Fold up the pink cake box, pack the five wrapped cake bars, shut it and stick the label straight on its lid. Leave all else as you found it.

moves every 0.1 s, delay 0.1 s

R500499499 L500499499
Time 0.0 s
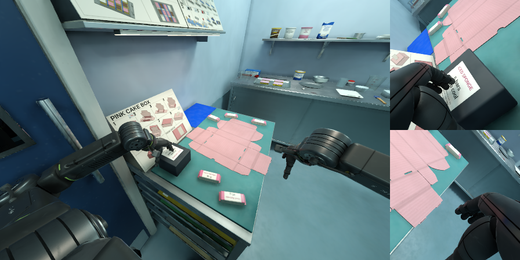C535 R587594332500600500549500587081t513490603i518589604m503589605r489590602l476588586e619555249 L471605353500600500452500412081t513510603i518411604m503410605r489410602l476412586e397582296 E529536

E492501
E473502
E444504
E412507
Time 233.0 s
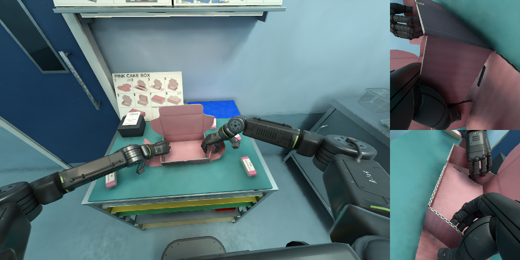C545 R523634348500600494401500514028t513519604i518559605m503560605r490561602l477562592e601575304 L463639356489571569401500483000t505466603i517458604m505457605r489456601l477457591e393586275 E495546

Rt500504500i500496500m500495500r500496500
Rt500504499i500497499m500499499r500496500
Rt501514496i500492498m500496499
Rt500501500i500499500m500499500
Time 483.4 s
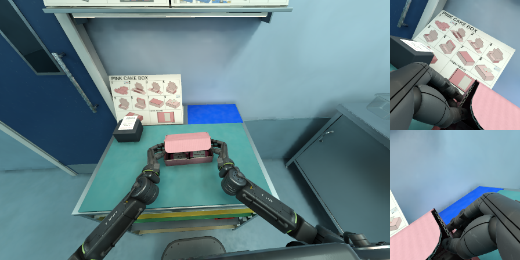C545 R521619348429527565565489576009t513531605i518554608m502551608r489543602l477540591e595618257 L470619343558527576577511437009t513469605i517446608m503448608r489456602l477460592e418622236 E495546

hold
hold
Rt501508498i499491498m501495498 L502502500e494497504
Rt499500500i499500500m500500501e503497505 L501502500
Rt500499500i500501500m500501500r500501500l500501500 Li500516496
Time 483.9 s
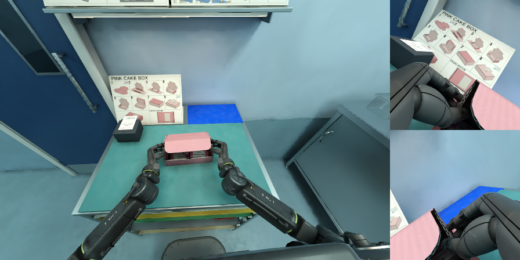C545 R521620348428527564564489576011t514530605i519555608m503551608r489543602l477540591e595618257 L470619343558527576577511437009t513468605i517446608m503448608r489456602l477460592e417622236 E495546

R496501498t500499500i500501500m500502500r500502500l499502500 Lt502485495m500509497
R497500491t500499499i500502499m500503499r500503500
R498499482t499498499i500502499m500504499r500504500l499503500
R501498472t499492499i499506497m500506498r500511500l498513500
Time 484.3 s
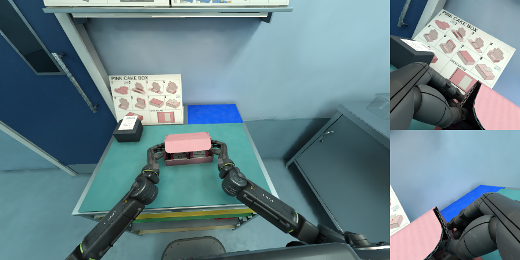C546 R521620347428528563563490577015t514528605i518558608m503553608r489545602l478543591e597617257 L470620343559527576577510437008t514469605i518447608m502449608r489456602l477460592e417622236 E495546

R506498466t498488499i499505495m500507498l500522500
R515496469t499492500i499504494m501504499r500509500l500517500e522487478 L502500498500502500500m501505498
R524494477499497499500t499500500i500500496m501499499r500504501l501505500
R530491490495487494500t500498501i500501500m501502500r500507501l500503500
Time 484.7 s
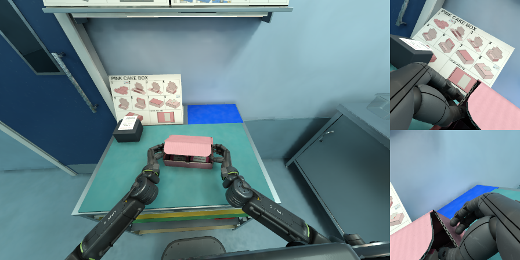C546 R523619337428528563563490577031t513518604i517564603m503560606r489556602l477562592e600616250 L470620343560527575576510436003t514466605i519449608m503451607r489456602l477460592e417622237 E495546

R531486500489476488500t500493500i500504502m500508500r500511500l500508500
R526477508485468482500t500486500i500510502m500514500r500512500l500514500
R518468512483465477500t500483499i500514501m500517499r500514500l500515498
R504454516486467473500t500487500m500513500r500514500l500510497
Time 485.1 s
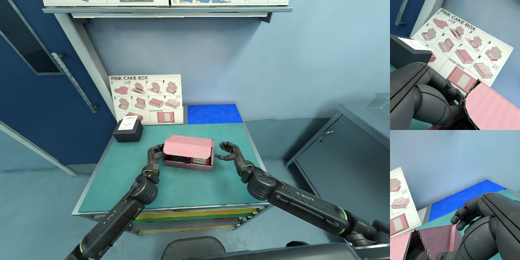C546 R531615337419544540541493591049t512508605i517571605m503569606r489568602l477573592e617598256 L470620343560528575576510436002t514466604i518449608m503452607r489456602l477460592e416622237 E495546

R488443518489470471500i500506500l500505498 L499500499
R467437516493472469500m500503500
R448439512496472468500
R432452505497473470500
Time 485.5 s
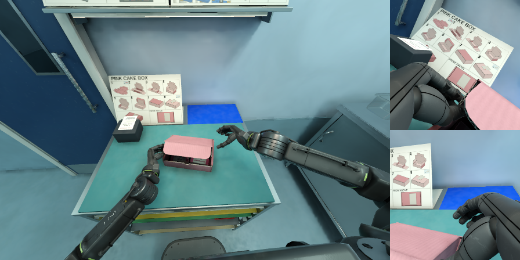C546 R527600342430570509510497599068t512499605i517579605m504580606r489580602l477579590e622577275 L470620343560528575576510436002t514466604i518449608m503452607r489456602l477460592e416622236 E495546

R421467499498476472500e428490588
R414483494499480476500e421476581
R412494491500483479500e418457571
R412502490501485481500e416444559
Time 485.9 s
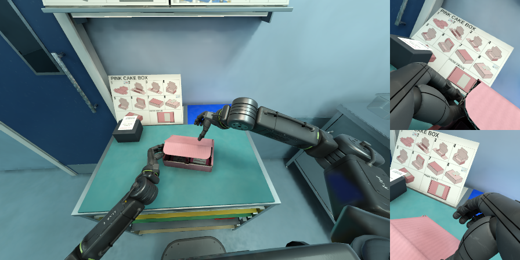C546 R504591342453588492484500599068t512499605i517579605m504580605r489580602l477580590e603574301 L470620342560528575576510436002t514466604i518449608m503452607r489456602l477460592e417621236 E495546

R416507490501487482500e415439546
R434516492501491486500e428456530
R455524495501494490500e450480516 Le499498501
R476522497
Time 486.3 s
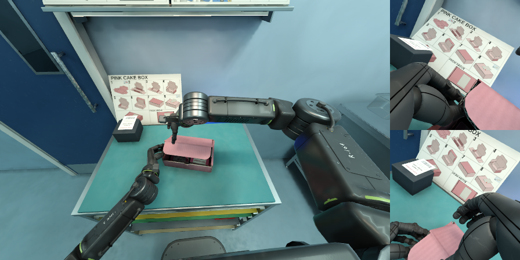C546 R478594339473595487470505595068t512499605i517579605m504580605r489580602l477580590e574555319 L471619342560527575576510436002t515466604i518450607m503452607r489456602l477460592e417621236 E495546

Lm500501500l501501500
hold
hold
hold
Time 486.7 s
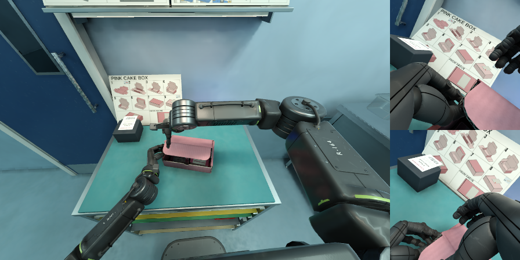C546 R475599339475596487469505595068t512499605i517579605m504580605r489580602l477580590e570556320 L470620342560528575576510436002t514466604i518450607m503452607r489456602l477460592e417621236 E495546

R501500499
R501500499
Lm500502499l502501499
R501500499
R502500499
Li499512495l499499500
hold
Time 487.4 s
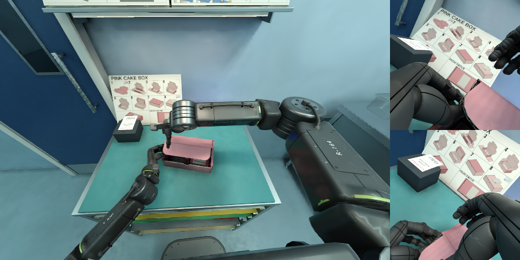C546 R476599339474596487469505595068t512499605i517579605m504580605r489580602l477580590e571557320 L470620342560528575576510436002t514465604i518450607m503452607r489456602l479461591e417621236 E495546

hold
Lt500488495i498512496l501500500
hold
Ll499500500
hold
R500500499500499500500 L500500499500500500500 B500501498
L500500499500499500500i500511497l501500500 B499503496
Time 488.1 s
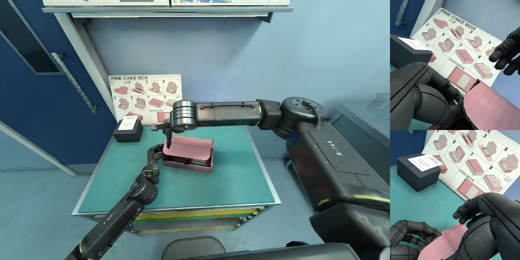C546 R476599339474596487469505595068t512499605i517579605m504580605r489580602l477580590e571557319 L470620342560528575576510436002t514465604i517450607m503452607r489456602l478459591e417621236 E495546

R500499499500498500500 B499505493
R499499499500498500500 L500500499500498500500i499512496l499500500 B498507491
R499499500500497500500 L499500499500498500500 B498509489
R499499500500497500500 L499500499500497500500 B498510488
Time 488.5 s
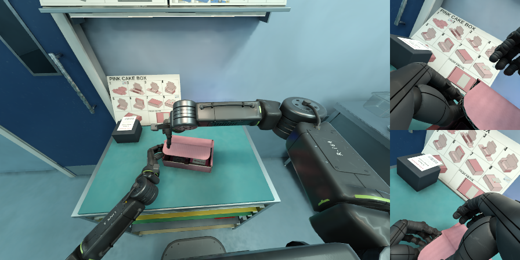C546 R476599339475596486467505594068t512499605i517579605m504580605r489580602l477580590e571557319 L470620342559528576577510437002t514465604i518449607m503452607r489456602l478459591e417622236 E495546

R499499500500496500500 L499500499500497500500l501500500 B498511486
R499500500500496500500 L498500499500496500500 B497512484
R498500500500496500500 L498500499500496500500l499499500 B497513482
R498500500500495500500 L498500498500495500500 B496514481
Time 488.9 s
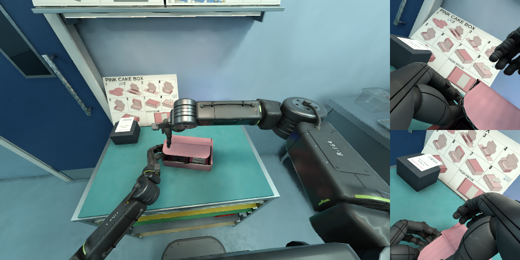C546 R475599339475596485463505593068t512499605i517579605m504580605r489580602l477580590e571557319 L469620342555528579580510440002t514465604i517450607m503452607r489456602l479459591e419623235 E495546

R498499500500495500500 L499500499500495500500 B496515481
R498499500500494500500 L498500498500495500500 B496516480
R498499500500494500500 L498499498500495500500 B497516479
R497500500500494500500 L498499498500495500500 B497516479
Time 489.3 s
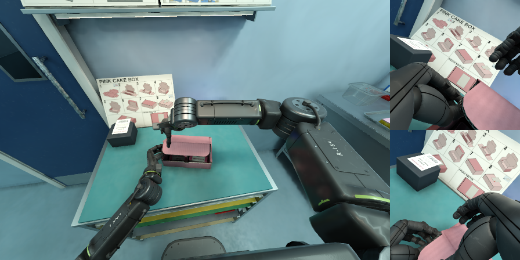C546 R474599340476596483458505591068t512499605i517579605m504580605r489580602l477580590e571557319 L469620342551528582583510445002t514465604i517450607m503452607r489456602l477458591e422624235 E495546

R498500500500494500500 L498500499500494500500 B497516479
R498500500500494500500 L498500499500495500500 B496516479
R498499500500495501500 L498500499500495500500 B496516480
R498499500500495501500 L498500498500495500500 B496515481
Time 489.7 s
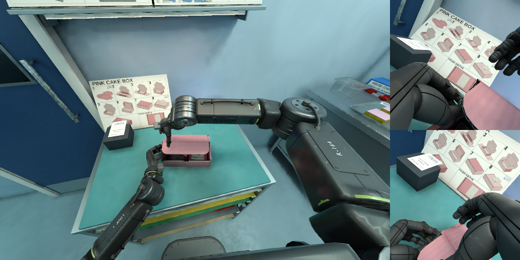C546 R474599340478596482453506588068t512499605i517579605m504580605r489580602l477580590e571557319 L468620342546527584586510450002t514465604i517450607m503452607r489456602l477458591e426625234 E495546

R498499500501495500500 L498500498500495500500e506502502 B497514482
R498499500501495500500 L498500498500495500500 B497513483
R498499500500496500500 L499500499500496500500 B498512484
R498500499500496500500 L499499499500496500500 B498510486
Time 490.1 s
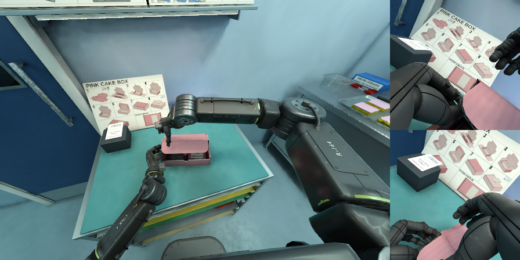C546 R473599340478596481447505585068t512499605i517579605m504580605r489580602l477580590e570557319 L467620342541527587589510455001t514465604i517450607m503452607r489456602l477458591e428626234 E495546

R499500499500497500500 L499500499 B498509488
R500500500500497500500 L500500499500497500500 B498508490
B498506492
R500499500500498500500 B499504494
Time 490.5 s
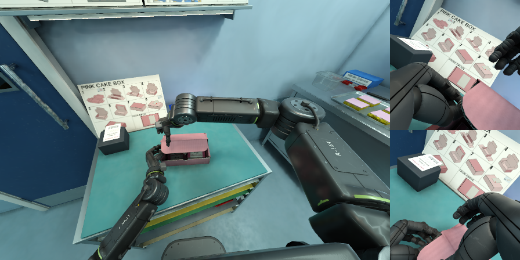C546 R472599340479596480444505583068t512499605i517579605m504580605r489580602l477580590e570557319 L466620342537527589591510459001t514465604i517450607m503452607r489456602l477458591e430627234 E495546

hold
hold
L501499499499500500500
hold
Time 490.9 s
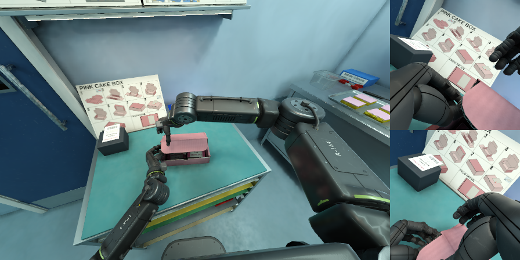C546 R472599340480596480443505582068t512499605i517579605m504580605r489580602l477580590e570557320 L466620342536527589591510460001t514465604i517450607m503452607r489456602l477458591e431627233 E495546

hold
hold
R502503499499506500500 L500499499500500500500
R503506498499511500500 Lt500487495i500509497
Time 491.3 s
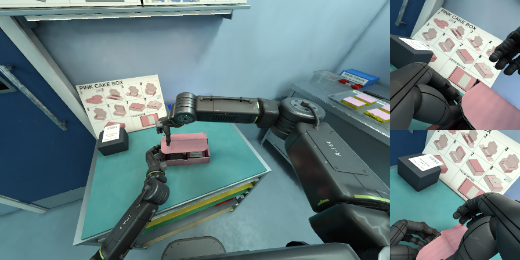C546 R472599340479596480443505582068t512499605i517579605m504580605r489580602l477580590e570557320 L466620342536528589591510460001t514465604i517450607m503452607r489456602l477458591e431627233 E495546

R505509498498516500500 Lt500496499i500503500m500501500
R505509498498517499500 Lt500501500i500499500m500499500r500499500
R505510498498518499500 Lt500502500i500499500m500499500r500498500l500498500
R504511498498517499500 L501500498t500502500i500498499m500498500r500497500l500497500
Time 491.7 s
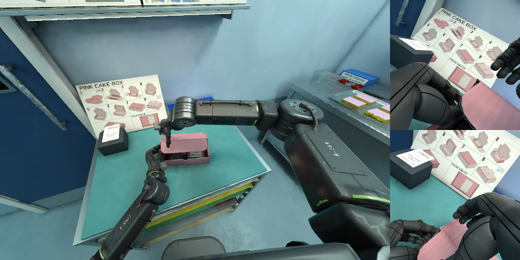C546 R473601340477595481455507589068t512499605i517579605m504580605r489580602l477580590e570559320 L466620342536528589591510460003t514466604i517449608m503451607r489456601l477458591e430627233 E495546

R504513498498513500500 L502499491t500502500i500495500m500497500r500497500l500496500
R503515498 L503498482t500505500i499492499m500494499r500493500l500493500
R502512498 L503497471t499511500i500488497m500491499r500491500l499486500
L500496465i501489497r500491500l499489501
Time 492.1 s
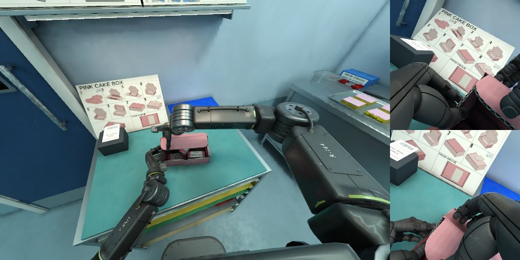C546 R474605340474595482469509595069t512499605i517579605m504580605r489580602l477580590e569561319 L466620340536528589591510460009t514469604i517447608m503448607r489452601l477454591e431627232 E495546

L490495467t499507500i501496498r500493501l500491500e484492473
Rm499498500 L480495473499502500500t499502500i501503500m501500499r500497501e471487478
L473493484495513502500t500506500i500499500m501496499r500493500l500492500e441473491
L471491494490527505500t500503500i500500501m500498499r500497500l500496500e412452506
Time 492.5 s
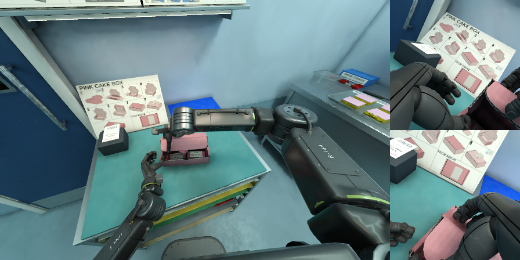C546 R474607340474595483470509595069t512499605i517579605m504581605r489580602l477580590e569562320 L464618330537529589591510459026t513479604i517439605m503441606r489442602l477441592e426625223 E495546

L473489501486538508500t500508500i500493500m500493500r500492500l500493500e394428523
Rm499497501 L475489507484543510500t500512500i500489500m500489500r500489500l500489500e394408536
R500500499 L477492516483544513500t500514500i500487500m500486500r500487500l501489500e411399548
L478497526484542517500m500490500r500490500
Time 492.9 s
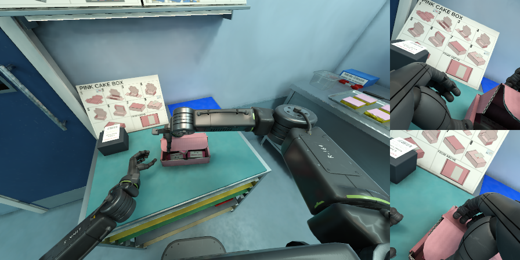C546 R475607340474595483470509595068t512499605i517579605m503580605r489580602l477580590e569562320 L456617329564544562566508426045t513489605i518431605m503432605r489431602l477429592e391599231 E495546

L478502540486539521500l500497499e462425561
L478507551489536525500l500498499e484449565
Rm501499500 L481511564492535528500t500501500e504472573
L489515572494535530500l499497499
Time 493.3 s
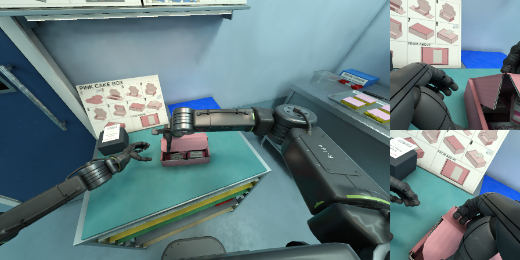C546 R475607340474595483470509595068t512499605i517579605m503579606r489580602l477580590e569562319 L451620340570568523528504404059t513497604i518425606m503424605r489424602l478426592e382581251 E495546

L507521573496534530500
L526526567497531528500
L538527550498523521500
Rm500499500 L542523531499514514500
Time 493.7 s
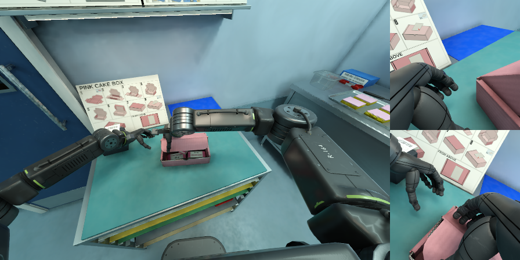C546 R475607340474595483470509595068t512499605i517579605m504579605r489580602l477580590e569562319 L451629361550586497492502400060t513497604i518425606m503424605r489424602l477424591e394582276 E495546

L532515515
L520508505
hold
hold
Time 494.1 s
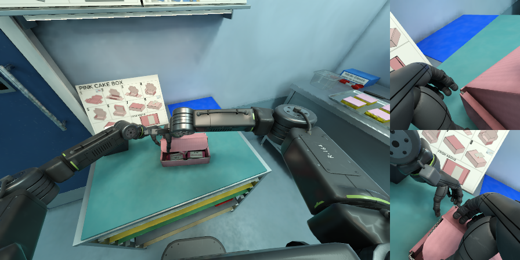C546 R474607339474595483470509595068t512499605i517579605m504580605r489580602l477580590e569562319 L459634367542590493484500401060t513497604i518425606m503424605r489424602l477424591e400584282 E495546

hold
hold
hold
hold
R501501500499500500500 L503499493
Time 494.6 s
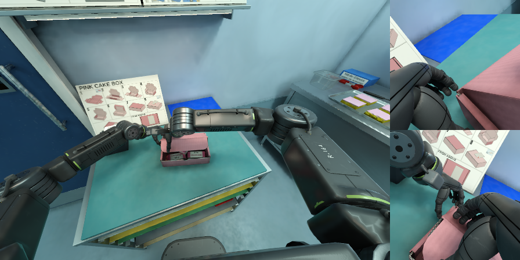C546 R474607340474595483470509595068t512499605i517579605m503579605r489580602l477580590e569562319 L460634367542591493484500401060t513497604i518425606m503424605r489424602l477424591e401585282 E495546

R501503501 L505499488
R501506500501499500500 L506499485
R501508499504499500500 L505499485
R501509499509500501500 L504499489
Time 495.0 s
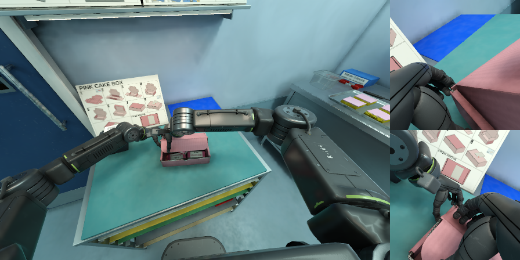C546 R475608340475595483470509595068t512499605i517579605m504579605r489580602l477580590e569563319 L461634364542591493484500401060t513497604i518425606m503424605r489424602l477424591e400585281 E495546

R501509499513500501500m499500500e502505499
R501508500516500502500t500501500
R501507501516500502500
R501507503515500502500
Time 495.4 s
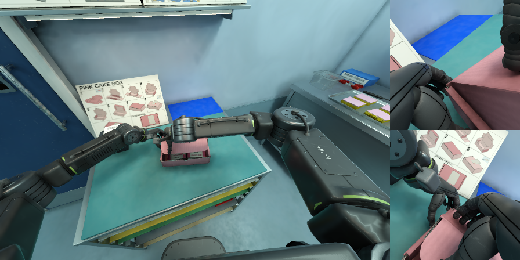C546 R475611341473596498469494595068t513498605i517579605m503579605r489580602l477580590e570565319 L462634362542591493484500401060t513497604i518425606m503424605r489424602l477424591e399585280 E495546

R500508504513500501500
R500508506510500501500m501500500
R500508507507500501500
R500508508t499502500
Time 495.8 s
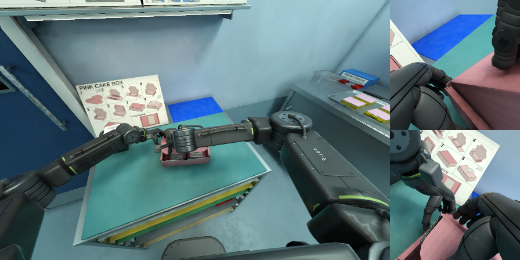C546 R474613343472596509469482594069t513498604i517579605m503579605r489580602l477580590e570568318 L462634362542591493484500401060t512497604i518425606m503424605r489424602l477424591e399585280 E495546

R500508509
R500507510500500500500
R500506509499500500500t499503500
Rt499504500
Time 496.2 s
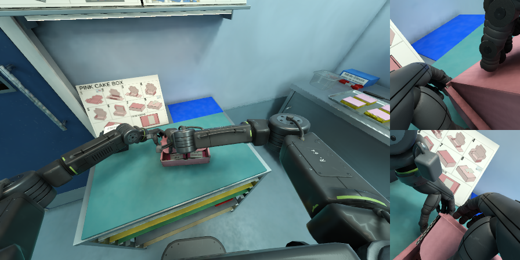C546 R474616346472596510469482593069t513497604i517579605m504579605r489580602l477580590e570569318 L462634362542591493484500401060t513497604i518424606m503424605r489424602l477424591e399585280 E495546

R500502503
Rt498505500
Rt498504501
R501500500t498504501 Li500502500
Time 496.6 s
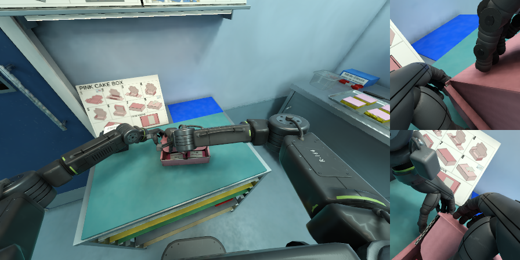C546 R474616347472596509469482594069t513498604i517579605m504579605r489580602l477580590e569569318 L462634362542591493484500401061t512497604i517423605m503424605r489424602l477424591e399585280 E495546

Li500503500
hold
Rt498505500
Li500503500
R501503501498501500500 Li500504500
R501505502495501500500
R501507501497501500500t497505501e496499501
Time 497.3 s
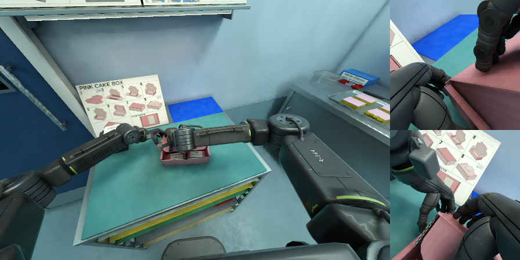C546 R474617347472596507470484594068t513499604i517579605m504579605r489580602l477580590e569569318 L462634362542591493484500401061t512497604i517423605m503424605r489424602l477424591e399585280 E495546

R501509498501501500500
R501509496504500500500 Li501504500
R501509495506500500500m499500500 Li501505500
R501509495506500501500
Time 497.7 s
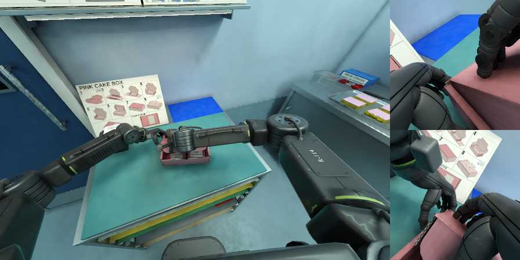C546 R474619347472596509471482594069t513498604i517580605m504581605r489580602l477580590e569570318 L462634362542591493484500401061t512497604i518423605m503424605r489424602l477424591e399585280 E495546

R501510495505500501500t498506500
R501509496t498506501 Li500505501
R501508497m500498501
R501508497m500497501 Li500506501
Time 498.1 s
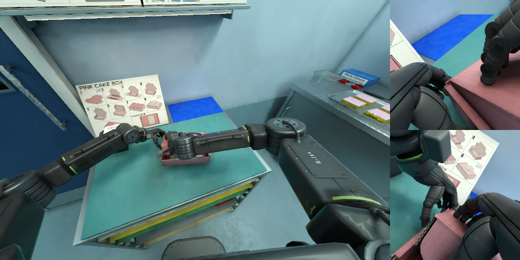C546 R474621346471595514471477593070t512498605i517580605m503582605r489581602l477580590e569572317 L462634362542591493484500401061t512497604i518423605m503424605r489424602l477424591e399585280 E495546

R501508497m500496501
R501507498498500499500t500505501i500497501m500497501l500497501
Rt501508501i500495501m500496501r500499500 Li500506500
hold
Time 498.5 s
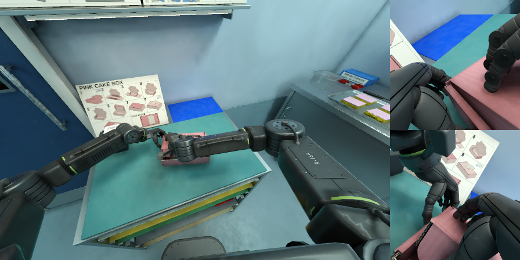C546 R474622345472595514471477593070t512498605i518579606m504583605r489581602l478576591e569573317 L462634362542591493484500401061t512497604i518424605m503424605r489424602l477424591e399585280 E495546

Rl499500500 Li500506500
Ri500497500r500499500 Li500507500
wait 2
R500503499495500500500
R500504498491500499500t500506500i500498500m499497500
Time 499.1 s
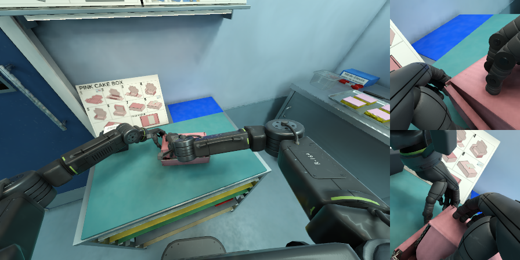C546 R474623345472595514471478593070t513498605i518579605m504582605r490580602l477574592e569573317 L462634362542591493484500401060t512497604i518424605m503424605r489424602l477424591e399585280 E495546

R501504497488500499500t500502500i500499500m500499500l500501500
R500504495487500499500t500499500i500501500m500500501r500501500
R500504493487500499500t499499500i500502500m500501500r500501500
R500504491488499499500t499502500i500501500m500498500r500498500l500499500
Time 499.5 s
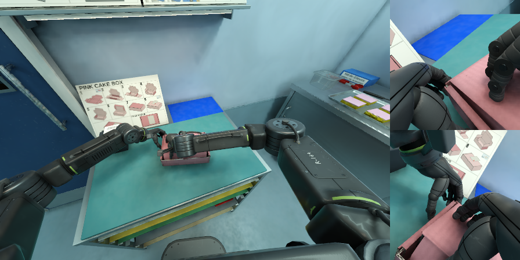C546 R474623344473596502471490595073t513496605i518579605m504584605r490582602l477575592e569572317 L462634362542591493484500401059t512497604i518426605m503424605r489424602l477424591e399585280 E495546

R500504492489499499500t500501500i500501500m500499500r500499500l500501500
R500504493491499499500t500497500i500504500m500503500r500502501l500503499e498497501 Li500502501
R500504495492500499500t500493499i500509499m500506501r500504501l500510496e498497501 Li500498500
R500504496493500500500m499506501r500504501l500509496e497497501 Li500497500
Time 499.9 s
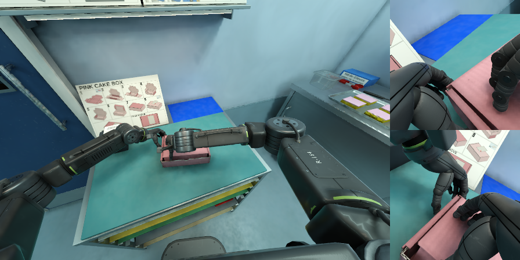C546 R474624342474596493470499596079t513494604i518584605m504587605r489586602l477578590e568571318 L462634362542591493484500401058t512497604i518429606m503424605r489424602l477424591e398585280 E495546

Rm499502500r500504501l499508496 Li500496500
Rm499500500r500504500l499505497 Li500497500
Rm500499500r500504500 Li500498500
hold
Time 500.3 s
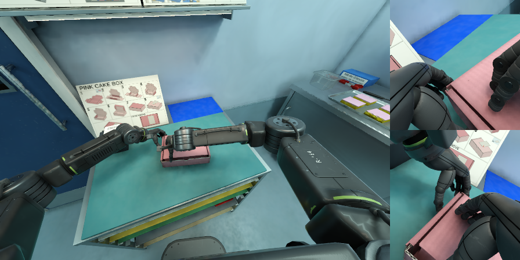C546 R474625341474596490471502596081t513491604i518588604m503590605r490589602l477584588e568571318 L462634362542591493484500401060t512497604i518425606m503424605r489424602l477424591e399585280 E495546

Rm500499500
Rm500499501r499500500 Lt501499500
hold
Rm500499501r499499500
Rr500498500
Rr500497500
hold
Rm500499501r500498500 Lt501500500
Rr500498501
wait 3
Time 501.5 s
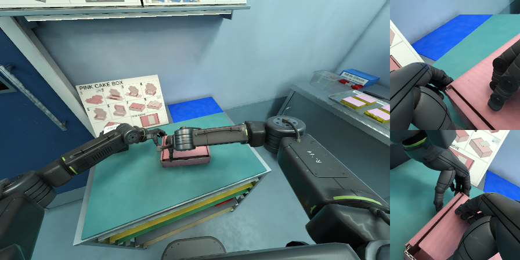C546 R474625341474596490471502596081t513491604i518588604m503589605r489589602l477585587e568571318 L462634362542591493484500401060t512497604i518425606m503424605r489424602l477424591e399585280 E495546

R500500499
R500497499r500498500 Lt502500501
R500493499
R502487498499499500500t500506501i500494501m500497500r500497500l500497502 L498498500
R516473498500496500500t500508501i500488501m500492500r500493500l500492504 L485490504t501499500
R533462498500493500500t500507501i500493501m500489500r500489500l500492504 L470480508i500501500m500501501r500501500l500499500
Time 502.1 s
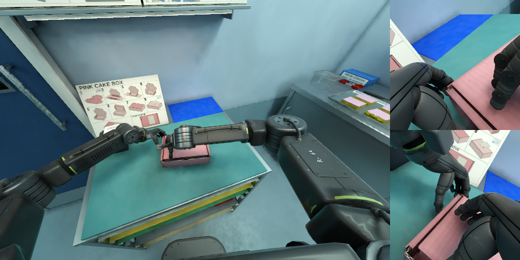C546 R475621341474596489470503595075t513496604i518582605m503585606r489585602l477582589e570569318 L461634362542591493484500401060t514497605i518425606m503424605r489424602l477424591e398584279 E495546

R553465499501488500500t500505500i500495500m500490500r500490500l500496502 L463466505501498502500t499499500m500501500
R568474499501485500500t500504500i500496500m500496500r500496500l500498501e569475480 L464455498501496504500t499490500i500506500m500504500e479473490
R578482499501483500500t500504500m500497500r500498500 L469447490501494507500t499500500i500499500m500501500
R582487498501482500500t500501500i499500500m500500499 L474444485501493509500t500491500i500504500m500503500
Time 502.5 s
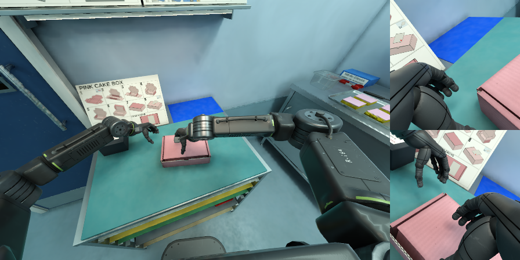C546 R490613341476596487459502591063t513501605i518576605m503576606r489576602l477578591e583563315 L450624363540592495486500401052t513492605i518428606m503427605r489424602l477423591e394580277 E495546

R583489498501481500500t500509500i500497500m500497499 L480449485501493508500t500504499i500497500m500499500
R584489498501481500500t500501500i500499500m500499500 L485459487500494507500
R584490499501481500500t500506500i500497500m500498500 L491474492m500498500
R581489499501482500500t500498500i500501500m500501500 L495486496
